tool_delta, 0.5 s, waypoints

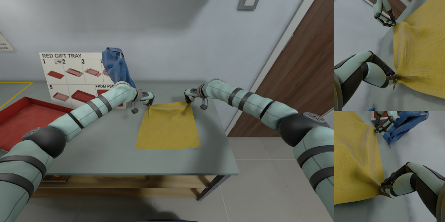R 118 478 524, 0 96 27, -80 -16 57, 0, tips 14 31 105, 20 39 105, 2 38 106. L -93 486 507, 1 96 27, -81 16 -56, 0, tips 11 -30 104, 15 -42 105, 3 -35 103. Base. Head 0 36. Camera 1315, 0 73 68, 100 0 0

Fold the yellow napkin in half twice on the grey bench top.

R499500503500500500500t500520492i496489494m502494497 L500499501500500500501t503484494i502512495m501502499 B500500500 E501501
